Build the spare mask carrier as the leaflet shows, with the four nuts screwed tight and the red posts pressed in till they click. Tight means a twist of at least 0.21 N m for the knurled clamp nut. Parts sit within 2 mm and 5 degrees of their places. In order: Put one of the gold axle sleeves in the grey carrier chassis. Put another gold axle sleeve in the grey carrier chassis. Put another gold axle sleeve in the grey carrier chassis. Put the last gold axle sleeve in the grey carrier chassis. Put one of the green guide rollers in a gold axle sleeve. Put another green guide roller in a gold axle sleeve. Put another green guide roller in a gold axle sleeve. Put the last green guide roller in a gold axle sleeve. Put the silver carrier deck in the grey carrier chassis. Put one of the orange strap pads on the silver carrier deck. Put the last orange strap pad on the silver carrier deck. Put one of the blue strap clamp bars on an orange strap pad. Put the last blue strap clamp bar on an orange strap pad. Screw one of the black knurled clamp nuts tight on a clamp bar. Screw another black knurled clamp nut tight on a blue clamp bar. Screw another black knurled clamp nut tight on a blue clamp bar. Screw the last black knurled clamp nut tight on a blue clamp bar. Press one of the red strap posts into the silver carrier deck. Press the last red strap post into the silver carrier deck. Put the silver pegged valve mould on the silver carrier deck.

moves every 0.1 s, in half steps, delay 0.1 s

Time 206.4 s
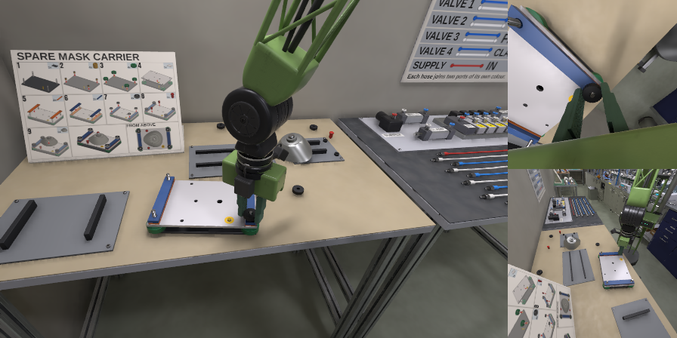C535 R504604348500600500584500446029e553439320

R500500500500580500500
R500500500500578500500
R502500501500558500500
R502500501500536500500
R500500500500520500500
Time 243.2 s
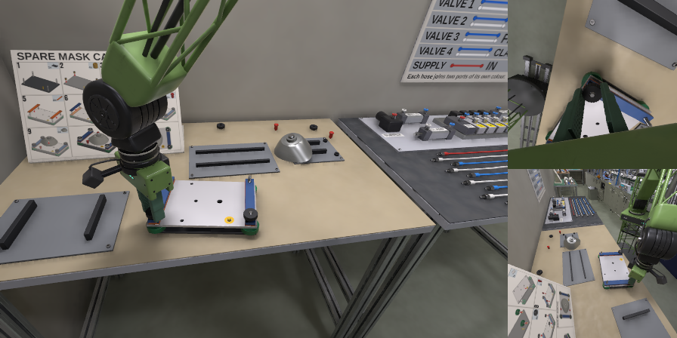C535 R454603347500600500430500572028e530459315

R500500500500580500500
R500500500500580500500
R500500500500580500500
R500500500500578500500
R500500500500578500500
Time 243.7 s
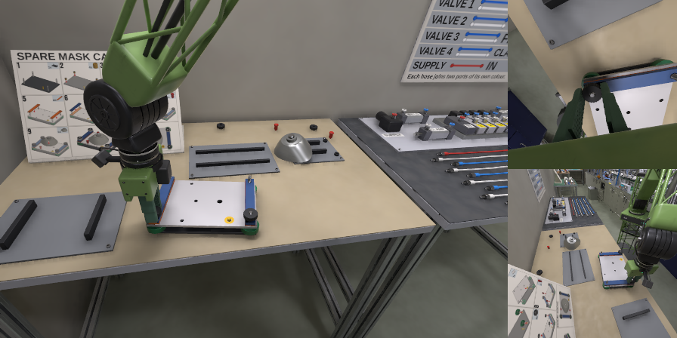C535 R454603347500600499499501600028e530459315

R500500500500580500500
R500500500500580500500
R500500500501580498500
R500500500501580498500
R500500500500580500500
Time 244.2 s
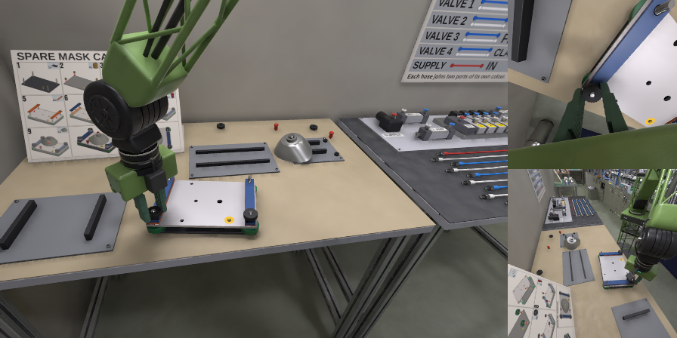C535 R454603346500600500568500574028e530459315

R500500500500580500500
R500500500501580498500
R500500500501580498500
R500500500500580500500
R500500500500578500500
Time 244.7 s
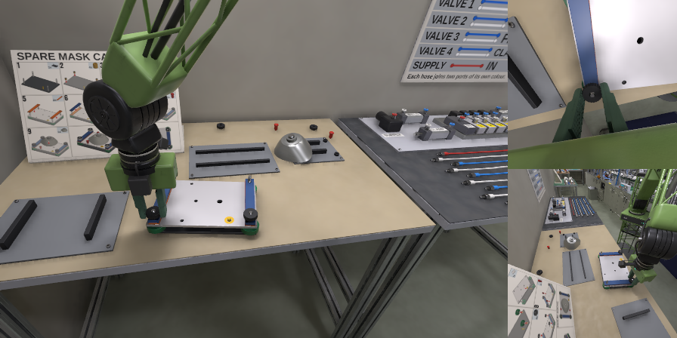C535 R454603346500600500600500507028e530459315

R500500500501578498500
R500500500501580498500
R500500500500580500500
R500500500500580500500
R500500500500580500500
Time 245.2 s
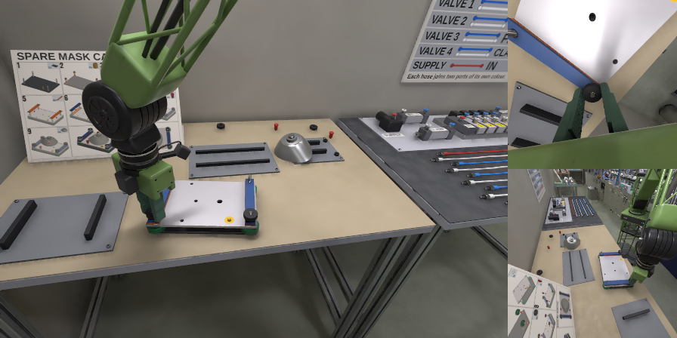C535 R454603346500600500578500437028e530459315

R500500500500570500500
R500500500500548500500
R500500500500528500500
hold
R500500500500506500500
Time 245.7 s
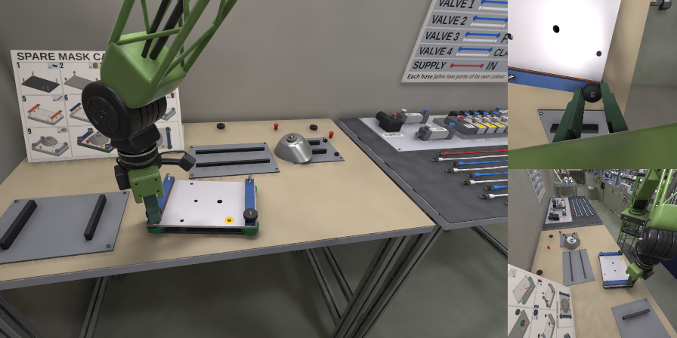C535 R454603347500600500543500410028e530459315

hold
hold
R500500500500504500514
R500500500500504500510
hold
hold
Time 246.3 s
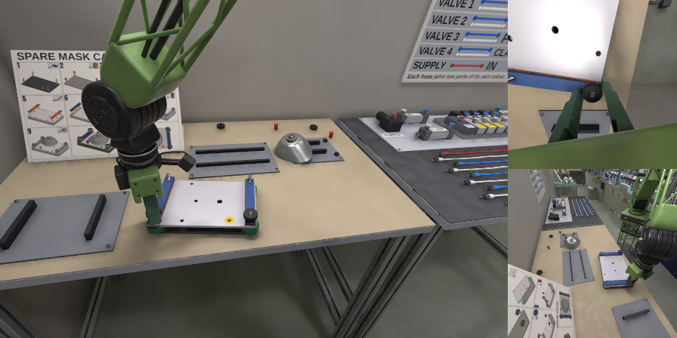C535 R454603347500600500542500409038e530459315

hold
hold
R500476500
R500454504500498500500
R507444529500492500500
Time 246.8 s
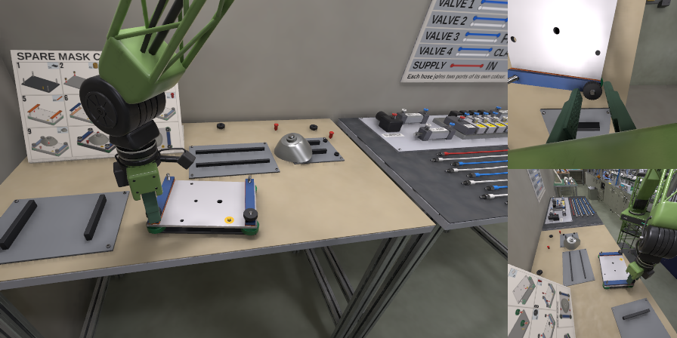C535 R454600347500600500542500409038e531458314

R512454559500484500500
R516476585500478500500
R520498597500476500503
R519512604500474500500
R522512603500472500500
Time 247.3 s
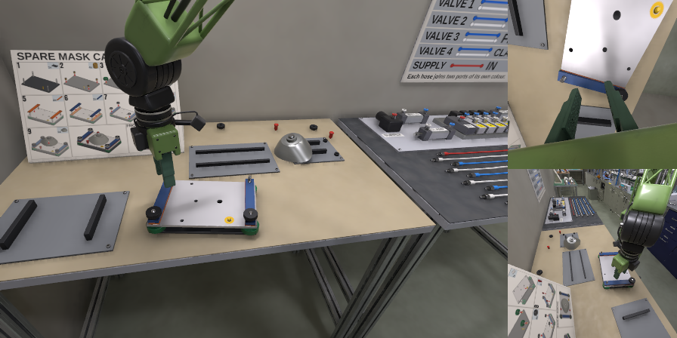C535 R458593366500600500557500418041e537456323

R520512602500472500500
R519514604500474500500
R522512603500474500500
R522512603500472500500
R519512604500472500500
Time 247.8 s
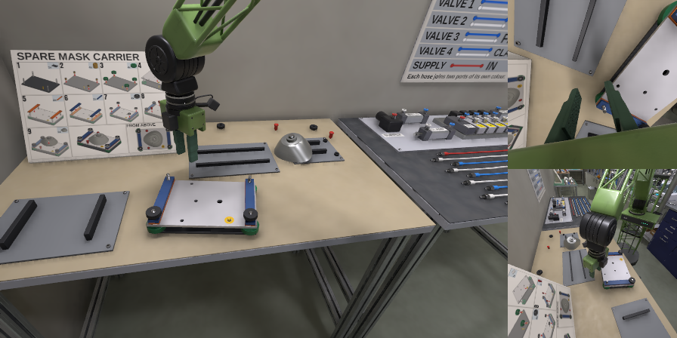C535 R464596397500600500578500438041e540465344

R520512602502474501500
R522512603502474501500
R522512603500474500500
R519514604500472500500
R522512603502472501500
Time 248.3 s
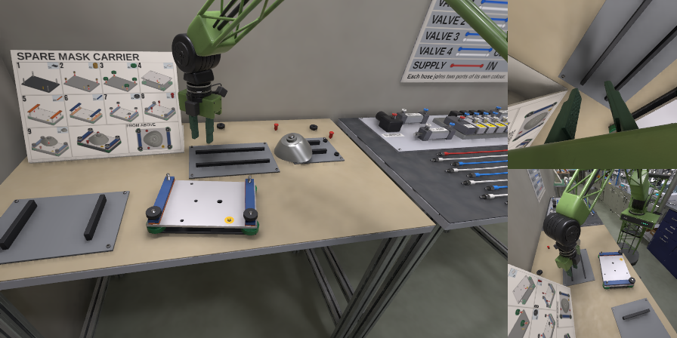C535 R469600426500600499592499460041e543477360

R522510603502474501500
R519512604500474500500
R519512604500472500500
R520512602502474501500
R520512593502476501500
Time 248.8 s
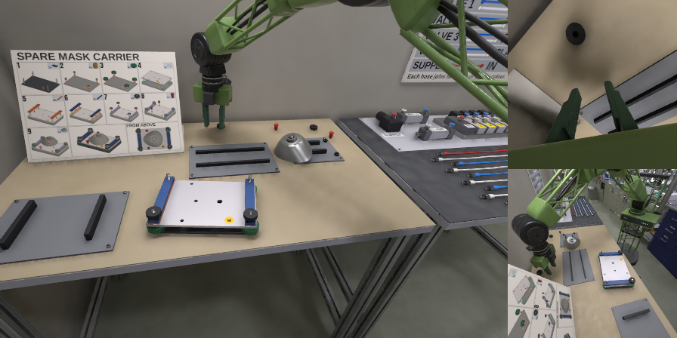C535 R474602451500600499598500482041e546489374

R517512583500478500500
R513508562500484500500
R509504541502490501500
R503500519502494501500
hold
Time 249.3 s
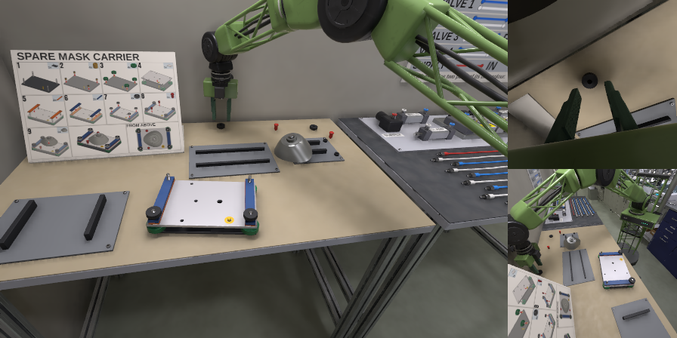C535 R478604468500600500600500498041e549504385

hold
hold
hold
hold
R498506499
R496514500
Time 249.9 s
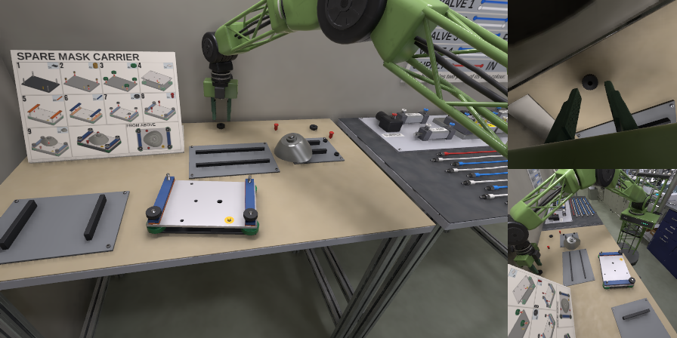C535 R478604468500600500600500498041e549504385

R496522500
R498524499
R498530499
R498534499
R500524500
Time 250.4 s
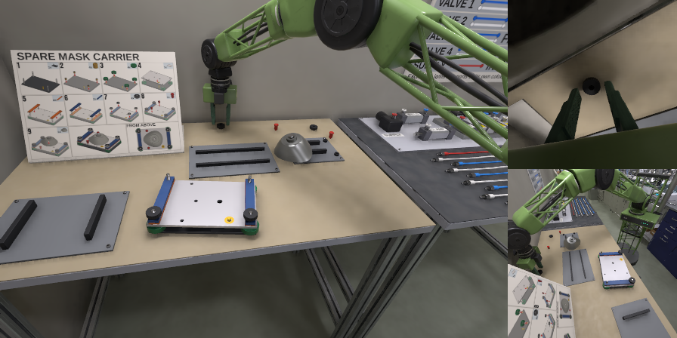C535 R477610468500600500600500498041e548507386

hold
hold
hold
R500502500500500500460
R500500500
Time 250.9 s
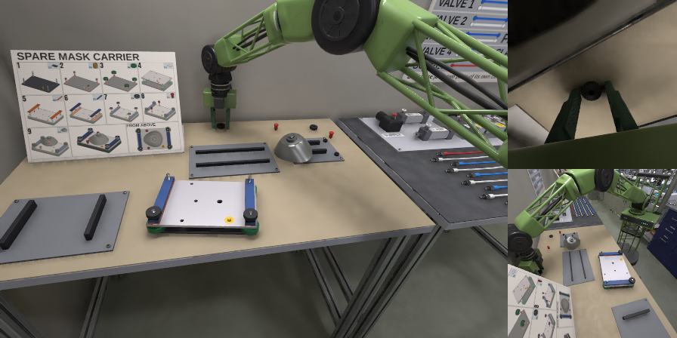C535 R477613468500600500600500498041e547509386

hold
hold
hold
hold
hold
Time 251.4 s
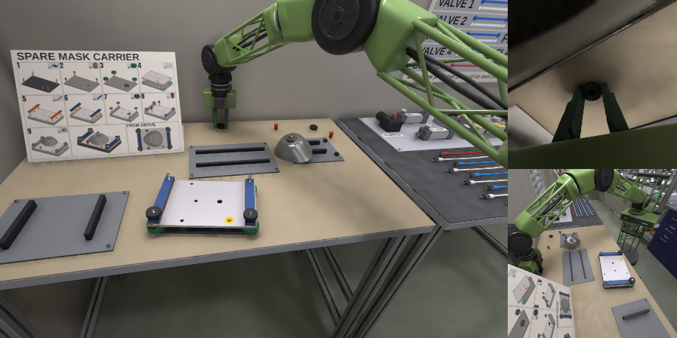C535 R477613468500600500600500498029e547509386

hold
R499482493500496500500
R499466482500488500500
R501464461500466500500
R499476445500444500500
R499480435500434500500
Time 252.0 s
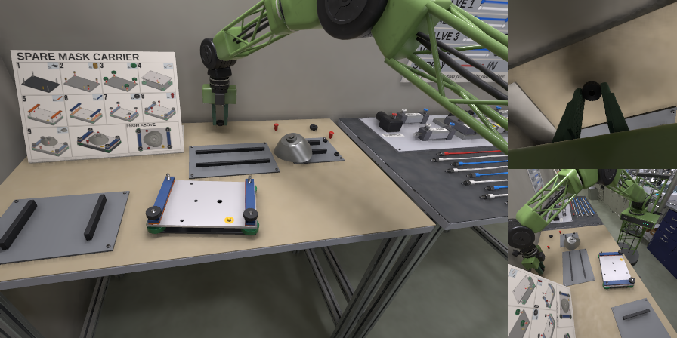C535 R477607462500600500599500516029e548502383

R499480430501432498500
R500484428499432497500
R498486428498434499500
R499484430498434499500
R499482430500432500500
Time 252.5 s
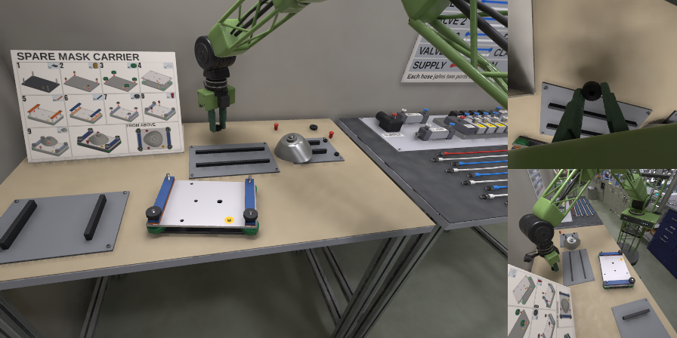C535 R477603443500600500569500572029e548485372

R497484429500432500500
R494484430498434499500
R490486431498434499500
R487484432498432499500
R485484433500432500500
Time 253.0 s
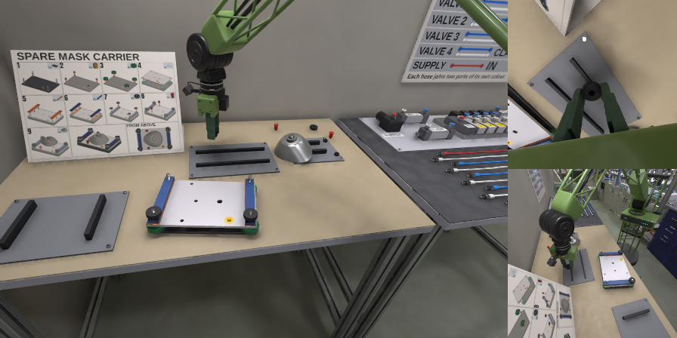C535 R475599424500600500512500599029e547473361

R480484435500432500500
R475486435498432499500
R472486436498434499500
R470484437500434500500
R468484437500432500500
